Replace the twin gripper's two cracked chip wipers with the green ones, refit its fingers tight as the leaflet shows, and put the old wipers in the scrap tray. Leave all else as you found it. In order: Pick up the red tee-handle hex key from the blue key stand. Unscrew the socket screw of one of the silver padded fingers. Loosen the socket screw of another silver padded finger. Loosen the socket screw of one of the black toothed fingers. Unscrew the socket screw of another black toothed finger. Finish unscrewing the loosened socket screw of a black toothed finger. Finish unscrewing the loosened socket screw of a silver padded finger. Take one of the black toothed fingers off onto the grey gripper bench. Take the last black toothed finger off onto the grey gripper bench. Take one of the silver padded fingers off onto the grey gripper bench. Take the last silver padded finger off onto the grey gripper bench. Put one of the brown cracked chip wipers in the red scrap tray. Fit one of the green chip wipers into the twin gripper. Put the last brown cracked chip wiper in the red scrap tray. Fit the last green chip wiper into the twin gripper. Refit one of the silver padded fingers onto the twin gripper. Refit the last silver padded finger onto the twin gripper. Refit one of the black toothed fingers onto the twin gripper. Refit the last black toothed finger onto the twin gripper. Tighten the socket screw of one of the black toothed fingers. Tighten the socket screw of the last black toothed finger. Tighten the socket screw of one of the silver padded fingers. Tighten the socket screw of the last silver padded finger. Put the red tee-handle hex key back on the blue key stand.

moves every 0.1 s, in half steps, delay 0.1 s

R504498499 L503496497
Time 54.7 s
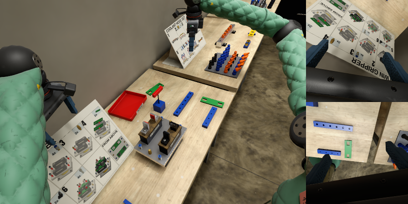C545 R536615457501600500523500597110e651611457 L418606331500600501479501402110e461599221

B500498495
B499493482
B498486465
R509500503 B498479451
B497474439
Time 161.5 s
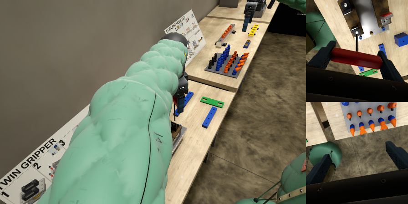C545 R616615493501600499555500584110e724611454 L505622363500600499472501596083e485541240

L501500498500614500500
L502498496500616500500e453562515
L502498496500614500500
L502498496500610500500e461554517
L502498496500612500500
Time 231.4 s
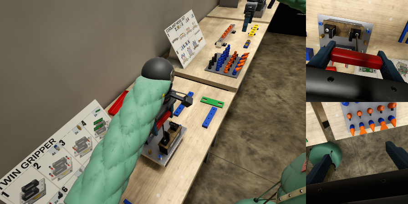C545 R616615493501600499555500584110e724611454 L493629345500600501449500414083e454597227

L504498497500390500500
L504498497500392500500e511470501
L502498496501388498500
L502498496503388499500e512468497
L502498496502392501500
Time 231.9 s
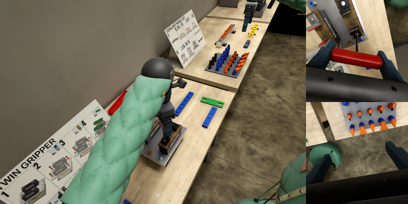C545 R616615493501600499555500584110e724611454 L493629345499600500546501411083e457588224

L501498498500392500500e513466501
L501500498500390500500
L501500498500388500500e515464505
L501500498502388501500
L501500498502390501500e516464503
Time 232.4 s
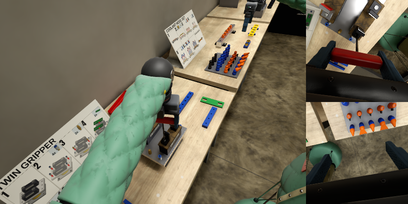C545 R616615493501600499555500584110e724611454 L493629345499600499599501490083e461578222

L501500498502392501500
L501500498500392500500e520460505
L501500498500392500500
L501500498500388500500
L501500498502390501500e524458509
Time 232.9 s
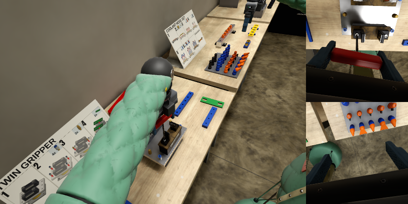C545 R616615493501600499555500584110e724611454 L493629345500600499563501578083e467568221

L501500498502392501500
L501500498502388501500
L501500498500392500500e530454512
L501498498500388500500
L501498498500398500500
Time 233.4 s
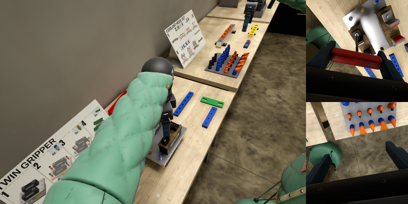C545 R616615493501600499555500584110e724611454 L493629345501600499468501595083e474556221

L501496498500440500500
L501490498502490501500
L501472498503524499500
L501458498503540499500
L502468496500570500500e481520507
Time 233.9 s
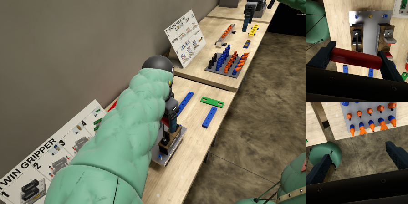C545 R616615493501600499555500584110e724611454 L493627345501600500435501576083e478551221

L502486496500598500500e470536512
L501498498500610500500e464548512
L500500496500612500500
L501498494500612500500
L501496494500616500500e468548512
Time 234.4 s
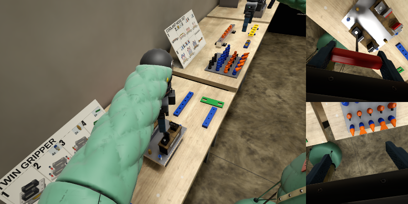C545 R616615493501600499555500584110e724611454 L493623345500600499512501599083e472560220

L503498495500614500500
L503498495500612500500e474542514
L502500496500616500500
L499498497500616500500e474544514
L499498497500614500500
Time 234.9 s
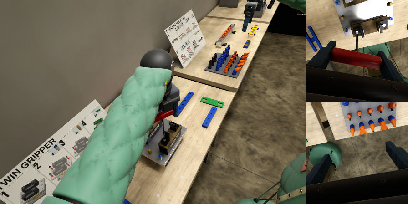C545 R616615493501600499555500584110e724611454 L493623345499600499592501539083e465572221

L501496498500614500500e479538517
L501498498500614500500
L501498498500612500500e481540517
L499498497500614500500
L499498497500614500500e482540520
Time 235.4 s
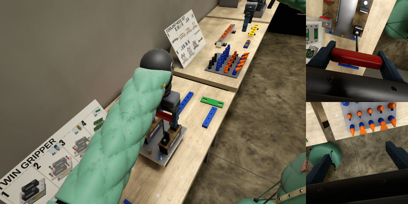C545 R616615493501600499555500584110e724611454 L493623345499600500581501441083e459583224

L501498498500614500500
L501498498500616500500e484538521
L501498498498612499500
L501498498500614500500e486536520
L502498496500616500500
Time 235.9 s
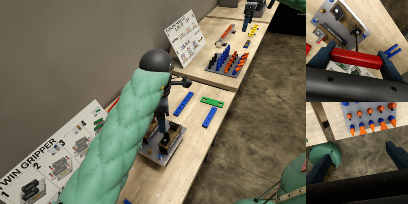C545 R616615493501600499555500584110e724611454 L493623345500600501491501400083e455593227

L502496496500614500500e488536521
L501498498500612500500
L501496498500606500500e490532522
L502498496499566502500
L502498496499526502500
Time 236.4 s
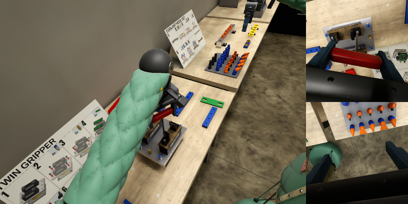C545 R616615493501600499555500584110e724611454 L493623345501600501410501456083e453602230

hold
hold
L500508496500510500500
L501520494501520498500
L500522496501524498500
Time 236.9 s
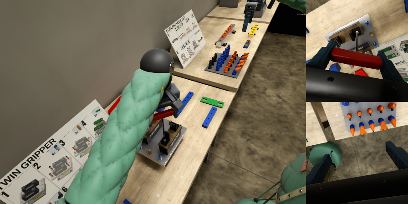C545 R616615493501600499555500584110e724611454 L493624345500600500405500469083e452603230

L499516497500522500500
L501508498502514501500
L501504498502506501500
L501504498
L501506498
